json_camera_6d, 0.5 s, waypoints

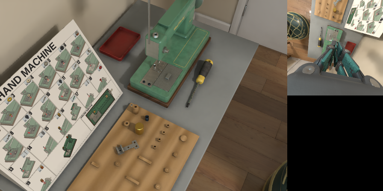R 21 -262 713, 2 58 82, -86 -40 30, 5. Base. Camera 840, -1 -57 -82
{"arm": {"position": [0.021, -0.262, 0.713], "rotation": [-0.505, 0.711, -0.489, -0.863, -0.403, 0.305], "gripper": 0.005}, "base": [0.000, 0.000, 0.000]}

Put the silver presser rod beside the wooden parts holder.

{"arm": {"position": [-0.018, -0.100, 0.776], "rotation": [-0.505, 0.709, -0.491, -0.863, -0.404, 0.304], "gripper": 0.000}, "base": [0.000, 0.000, 0.000]}
